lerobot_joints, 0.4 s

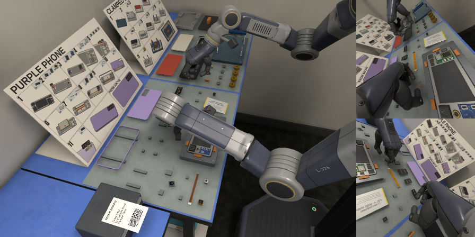R joints 57 42 -64 91 51 -73 -19, 531 -227 68, 0 0 -100, 84 55 0, 9, tips 17 30 107, 18 65 108, 7 43 74, -10 40 66, -21 39 60. L joints -15 34 5 68 29 -84 -60, 532 3 12, -1 0 -100, -31 95 0, 15, tips 17 -25 107, 18 -68 108, 6 -43 74, -10 -40 66, -21 -39 60. Torso joints 580. Base. Camera 346 537 636, 23 -67 -71, -95 -30 -3
{"right_j1.pos": 56.5, "right_j2.pos": 42.2, "right_j3.pos": -64.0, "right_j4.pos": 90.8, "right_j5.pos": 51.3, "right_j6.pos": -72.7, "right_j7.pos": -19.0, "right_grip.pos": 10, "right_thumb_x.pos": 17.3, "right_thumb_y.pos": 29.7, "right_thumb_z.pos": 106.5, "right_index_x.pos": 17.7, "right_index_y.pos": 64.8, "right_index_z.pos": 108.0, "right_middle_x.pos": 6.5, "right_middle_y.pos": 43.4, "right_middle_z.pos": 74.1, "right_ring_x.pos": -9.9, "right_ring_y.pos": 40.4, "right_ring_z.pos": 66.2, "right_little_x.pos": -20.9, "right_little_y.pos": 38.6, "right_little_z.pos": 59.5, "left_j1.pos": -15.3, "left_j2.pos": 33.9, "left_j3.pos": 5.2, "left_j4.pos": 68.3, "left_j5.pos": 29.4, "left_j6.pos": -83.6, "left_j7.pos": -59.9, "left_grip.pos": 16, "left_thumb_x.pos": 17.2, "left_thumb_y.pos": -25.3, "left_thumb_z.pos": 106.5, "left_index_x.pos": 17.5, "left_index_y.pos": -68.0, "left_index_z.pos": 108.1, "left_middle_x.pos": 6.5, "left_middle_y.pos": -43.2, "left_middle_z.pos": 74.0, "left_ring_x.pos": -10.2, "left_ring_y.pos": -40.2, "left_ring_z.pos": 66.3, "left_little_x.pos": -21.0, "left_little_y.pos": -38.9, "left_little_z.pos": 59.5, "t1.pos": 580.3, "forward.pos": 0.0, "left.pos": 0.0, "turn_left.pos": 0.0}

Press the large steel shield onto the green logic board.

{"right_j1.pos": 56.5, "right_j2.pos": 42.2, "right_j3.pos": -64.0, "right_j4.pos": 90.7, "right_j5.pos": 51.3, "right_j6.pos": -72.7, "right_j7.pos": -19.0, "right_grip.pos": 10, "right_thumb_x.pos": 17.2, "right_thumb_y.pos": 30.2, "right_thumb_z.pos": 106.5, "right_index_x.pos": 17.4, "right_index_y.pos": 64.9, "right_index_z.pos": 108.0, "right_middle_x.pos": 6.5, "right_middle_y.pos": 43.4, "right_middle_z.pos": 74.2, "right_ring_x.pos": -10.0, "right_ring_y.pos": 40.5, "right_ring_z.pos": 65.8, "right_little_x.pos": -21.4, "right_little_y.pos": 38.8, "right_little_z.pos": 58.7, "left_j1.pos": -15.1, "left_j2.pos": 33.8, "left_j3.pos": 5.3, "left_j4.pos": 67.5, "left_j5.pos": 30.0, "left_j6.pos": -83.1, "left_j7.pos": -61.2, "left_grip.pos": 16, "left_thumb_x.pos": 16.5, "left_thumb_y.pos": -25.1, "left_thumb_z.pos": 106.5, "left_index_x.pos": 17.6, "left_index_y.pos": -68.0, "left_index_z.pos": 108.1, "left_middle_x.pos": 6.4, "left_middle_y.pos": -43.2, "left_middle_z.pos": 73.3, "left_ring_x.pos": -10.3, "left_ring_y.pos": -40.2, "left_ring_z.pos": 66.4, "left_little_x.pos": -21.6, "left_little_y.pos": -38.7, "left_little_z.pos": 59.6, "t1.pos": 580.3, "forward.pos": 0.1, "left.pos": 0.1, "turn_left.pos": 0.0}
